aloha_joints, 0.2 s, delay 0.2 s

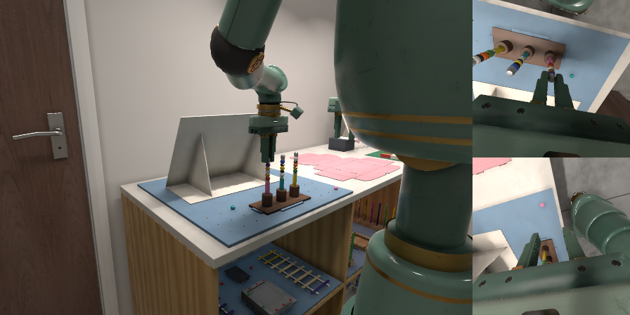R joints 9 17 -7 102 147 138 44, 378 -287 1010, 0 0 -100, -100 -8 0, 40. L joints 42 2 -66 66 70 -103 -87, 417 3 963, 0 1 -100, -9 100 1, 12. Torso joints 564. Base. Camera -174 499 1142, 81 -53 -23, -55 -84 0
[0.733, 0.032, -1.150, 1.145, 1.223, -1.803, -1.522, 0.11, 0.165, 0.304, -0.124, 1.786, 2.558, 2.415, 0.761, 0.36, 0.564, 0.000, 0.000, 0.000]

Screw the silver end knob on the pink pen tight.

[0.733, 0.030, -1.150, 1.140, 1.222, -1.800, -1.525, 0.25, 0.165, 0.304, -0.124, 1.786, 2.558, 2.415, 0.761, 0.36, 0.564, 0.000, 0.000, 0.000]
